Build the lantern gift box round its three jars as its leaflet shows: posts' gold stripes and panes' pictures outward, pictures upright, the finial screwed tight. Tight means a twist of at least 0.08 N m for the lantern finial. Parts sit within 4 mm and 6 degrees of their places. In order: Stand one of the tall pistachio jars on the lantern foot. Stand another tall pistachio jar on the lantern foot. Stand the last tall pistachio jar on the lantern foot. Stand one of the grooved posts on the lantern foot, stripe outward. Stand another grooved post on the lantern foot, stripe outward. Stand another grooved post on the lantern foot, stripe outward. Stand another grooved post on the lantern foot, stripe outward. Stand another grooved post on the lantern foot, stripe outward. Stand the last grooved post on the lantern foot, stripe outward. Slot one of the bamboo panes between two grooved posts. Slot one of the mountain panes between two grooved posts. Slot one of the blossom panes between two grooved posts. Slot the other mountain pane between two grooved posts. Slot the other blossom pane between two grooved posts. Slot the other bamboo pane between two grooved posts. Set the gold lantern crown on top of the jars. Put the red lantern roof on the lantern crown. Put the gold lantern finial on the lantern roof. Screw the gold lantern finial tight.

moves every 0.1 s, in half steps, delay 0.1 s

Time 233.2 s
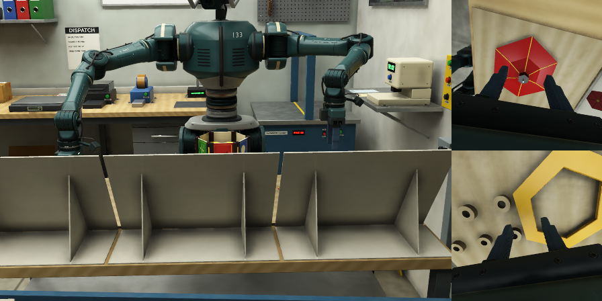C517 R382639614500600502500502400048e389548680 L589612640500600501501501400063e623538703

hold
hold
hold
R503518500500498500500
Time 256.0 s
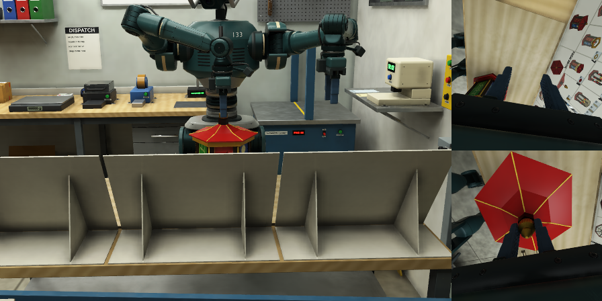C517 R499587643500600500493500400027e430511665 L580570610500600501506501400051e603523680

R500504500500616500500
R500504500500616500500
R500504500500616500500
R500504500500616500500e522472512
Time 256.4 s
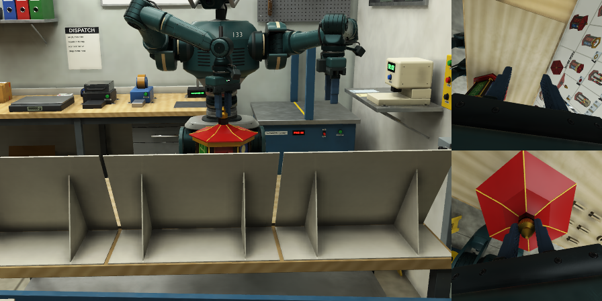C517 R499587643499600500414499450027e434504667 L580570610500600501506501400051e603523680

R500504500500618500500
R500504500500618500500
R500504500500616500500
R500504500500616500500
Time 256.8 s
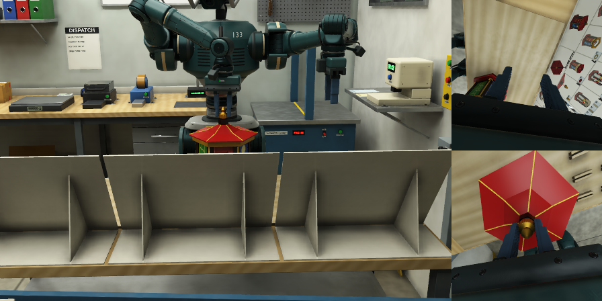C517 R499587643499600500406499534027e438498671 L580570610500600501506501400051e603523680

R500506500501616499500e530470518
R500506500501610499500
R500506500500568500500
hold
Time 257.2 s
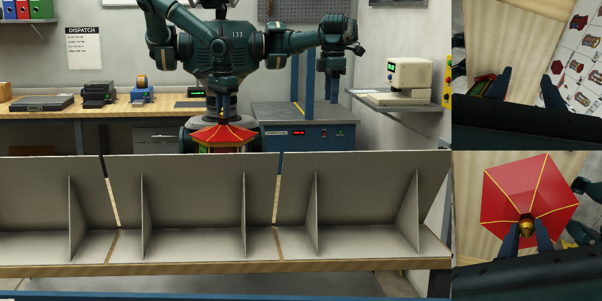C517 R498587643499600500460499591027e444492674 L580569610500600501506501400051e603523680

R500504500500504500500
hold
hold
R500506500500498500515
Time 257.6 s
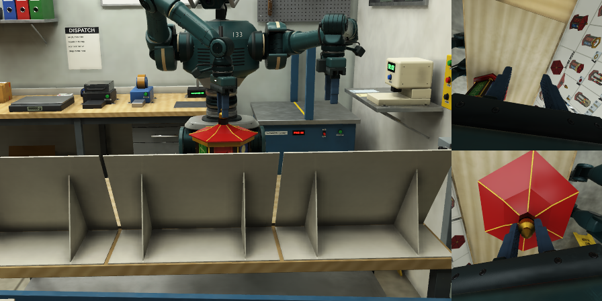C517 R498587643499600500464499593027e444492674 L580570610500600501506501400051e603523680

R500506500500498500509
hold
hold
R501498501500492500500
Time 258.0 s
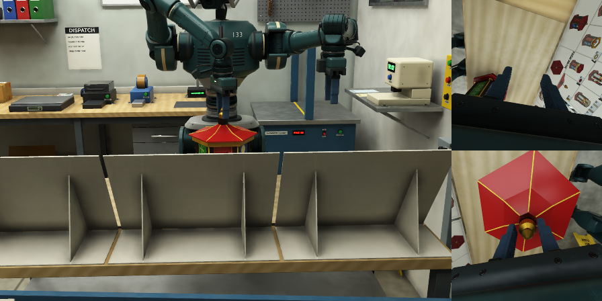C517 R498588643499600500464499593036e444492674 L580570609500600501506501400051e603523680

R500496500500456500500
R499494499500416500500
R496496498500394500500
R497498500500390500500
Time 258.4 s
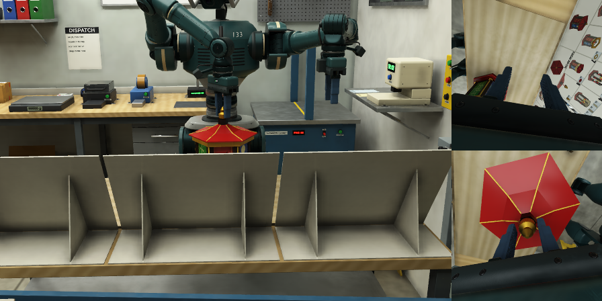C517 R498587643499600500429499570036e439496672 L580570609500600501506501400051e603523680

R499498501500390500500
R500500500500390500500
R500500500500390500500
R500500500500390500500
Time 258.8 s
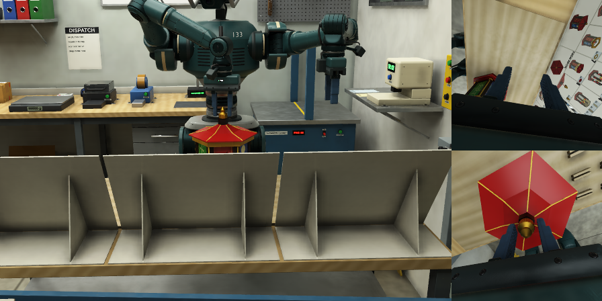C517 R498587643499600500400499495036e434502668 L580570609500600501506501400051e603523680

R500500500500392500500e489522491
R500500500500392500500
R500500500500390500500
R501500499500390500500
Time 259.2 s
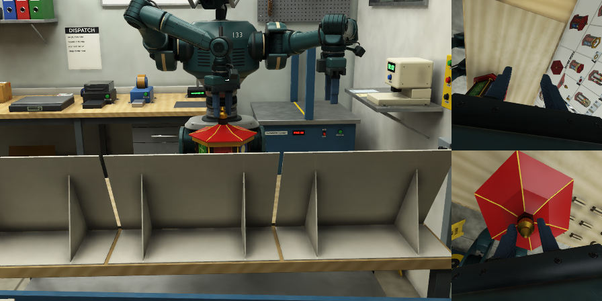C517 R498586643499600500435500424036e431508666 L580570609500600501506501400051e603523680

R500502500500390500500e490520492
R500500500500392500500
R501500501500390500500
R500502500500390500500
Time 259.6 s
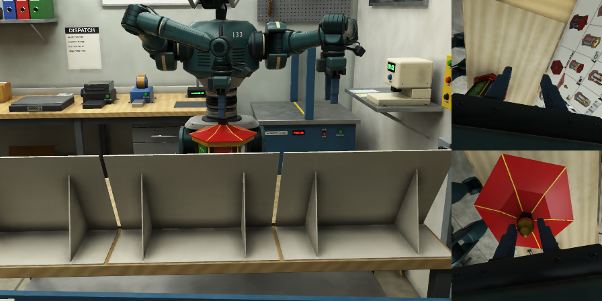C517 R498586643499600500512500401036e430512664 L580570609500600501506501400051e603523680

R500500500500390500500e495520494
R500500500500390500500
R501500501500390500500
R500502500501390501500e497514497
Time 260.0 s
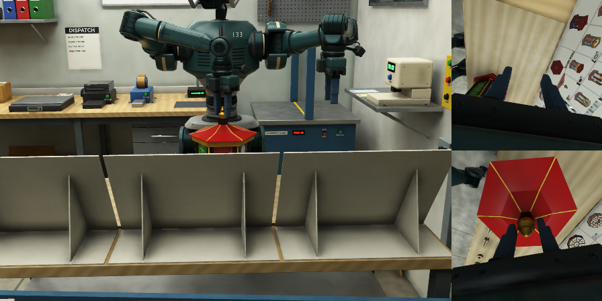C517 R498587643500600500581500441036e428517663 L580570609500600501506501400051e603523680

R500500500500390500500
R500500500500390500500
R500500500500388500500
R500500500500396500500e500510497
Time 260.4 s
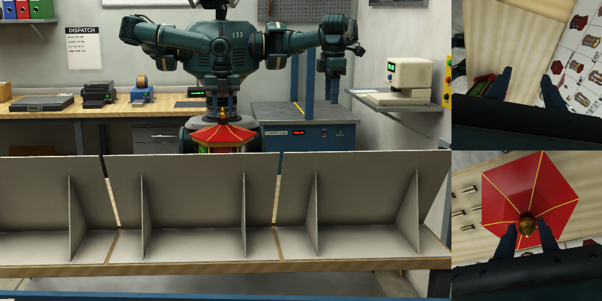C517 R498587643499600500598501519036e427520662 L580570609500600501506501400051e603523680

R500500500500436500500
R500500500500478500500
hold
hold
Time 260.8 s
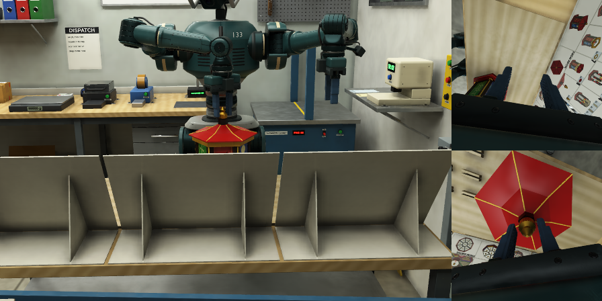C517 R498587643499600500583500555036e427521662 L580570609500600501506501400051e603523680

R500500500500500500486
hold
hold
hold
R500500500500508500500
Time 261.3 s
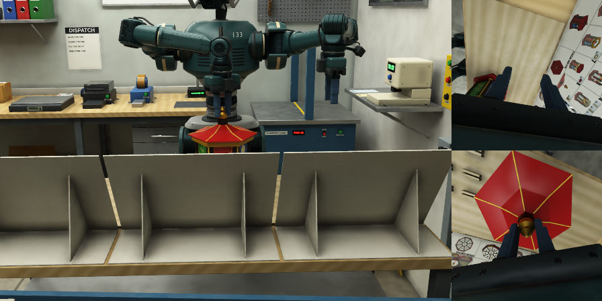C517 R498587643499600500583500555027e427521662 L580570609500600501506501400051e603523680

R500500500500546500493
R500502500501586501504
R501502501501604501500
R501504501500608500500e506482503
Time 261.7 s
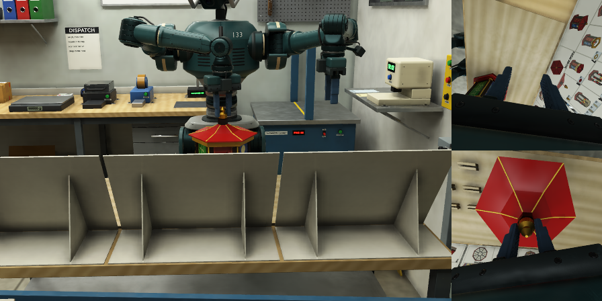C517 R498587643499600501597500525027e427520662 L580570609500600501506501400051e603523680

R500504500500610500500
R500504500500610500500
R500504500500610500500
R500504500500610500500e508480506
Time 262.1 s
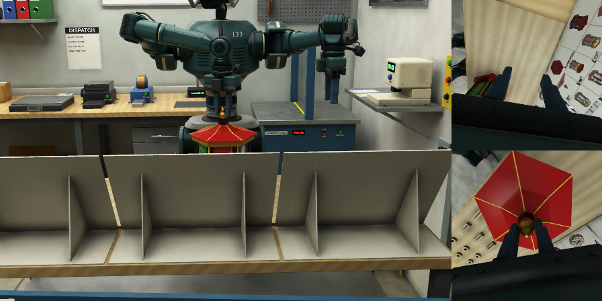C517 R499587643500600501579501439027e428516663 L580570610500600501506501400051e603523680

R500504500500610500500
R501504501500610500500
R500504500500610500500
R500504500500608500500
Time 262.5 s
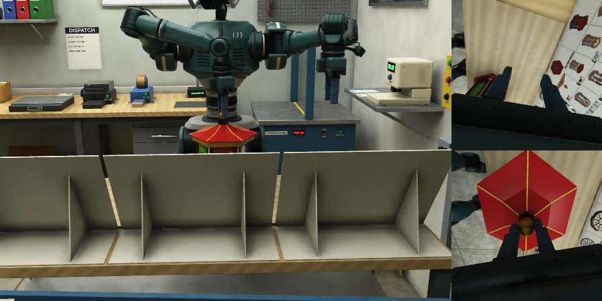C517 R499587643500600500509500400027e430512665 L580570610500600501506501400051e603523680

R500504500500610500500e512476508
R500504500500610500500
R500504500500610500500
R500504500500608500500
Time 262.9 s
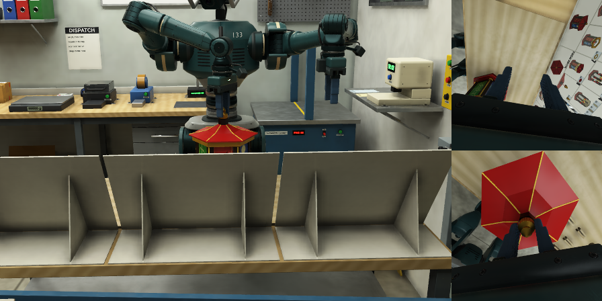C517 R498587643500600500441500420027e432508666 L580570610500600501506501400051e603523680

R500504500500610500500e517474509
R500504500500610500500
R501504499500610500500
R500504500501608499500e521474514
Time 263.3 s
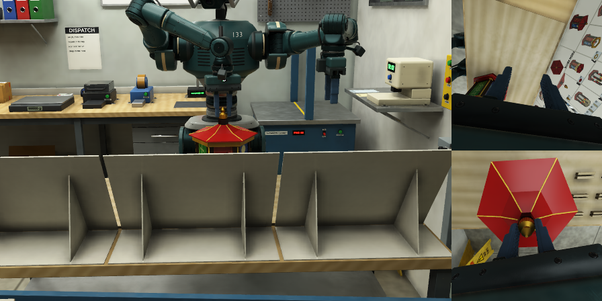C517 R498587643499600500401499488027e435502668 L580569610500600501506501400051e603523680

R500504500500610500500
R500504500500610500500
R500506500500610500500
R500506500500602500500
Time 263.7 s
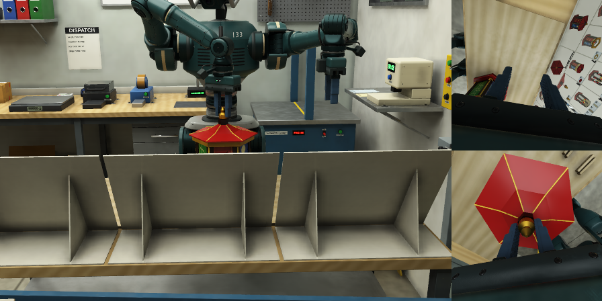C517 R498587643499600500431499572027e440495672 L580570610500600501506501400051e603523680

R500504500500564500500
R500504500500524500500
hold
hold
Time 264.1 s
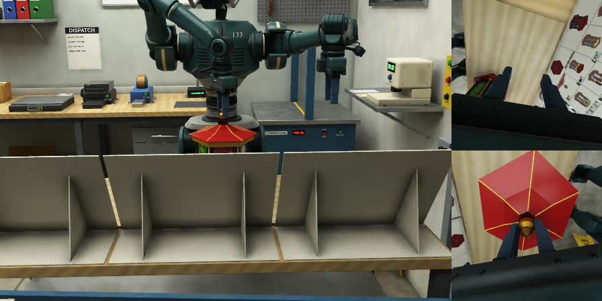C517 R498587643499600500464500593027e442493674 L580570609500600501506501400051e603523680

R500504500500498500514
R500504500500498500509
hold
hold
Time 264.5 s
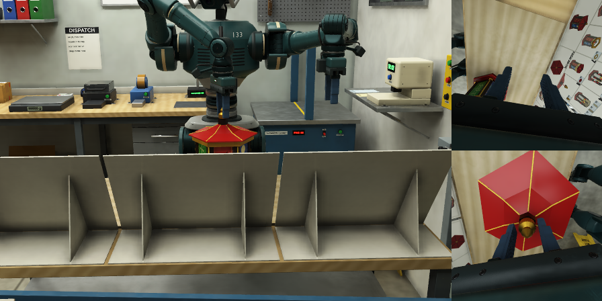C517 R498587643499600500463500593036e443493674 L580570609500600501506501400051e603523680

R500500500500492500500
R500498500500454500500
R499496499500416500500
R496496498500396500500
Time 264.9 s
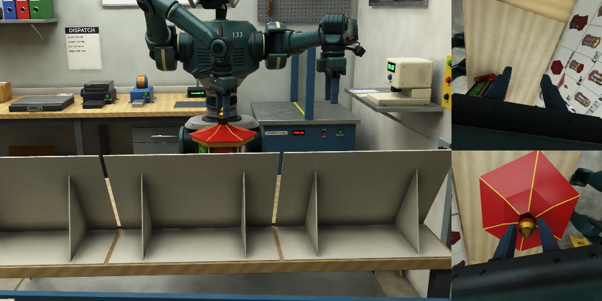C517 R498587643499600500443499582036e440495672 L580570609500600501506501400051e603523680

R497500500500390500500
R499500501500390500500
R500500500500392500500e484524488
R501500499500390500500
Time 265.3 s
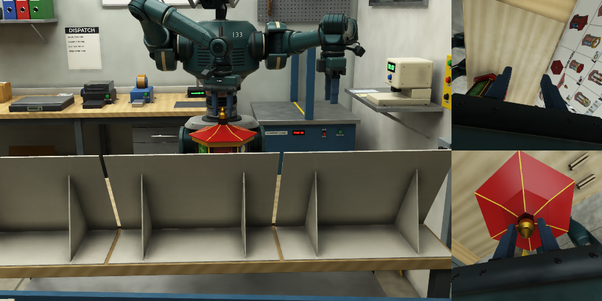C517 R498587643499600500403499526036e436500669 L580570609500600501506501400051e603523680

R501500499500390500500
R500500500500388500500
R500500500500390500500
R500500500500390500500e490520492
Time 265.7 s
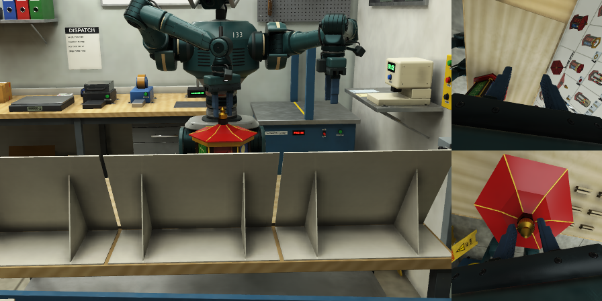C517 R498587643499600500416500446036e432506667 L580570609500600501506501400051e603523680

R500502500500390500500
R500500500500390500500
R500500500500390500500
R500500500500390500500e495518494
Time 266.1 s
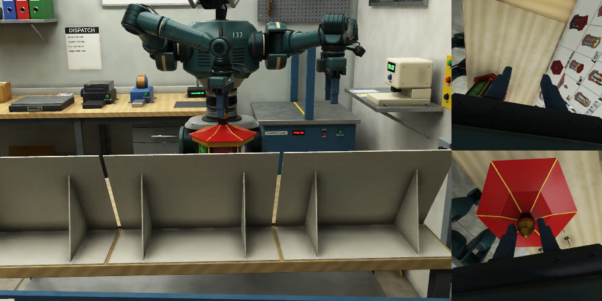C517 R498587643499600500482500402036e430511665 L580570609500600501506501400051e603523680

R500502500500390500500
R501500501500388500500
R500500500500390500500
R500500500500390500500e499514496
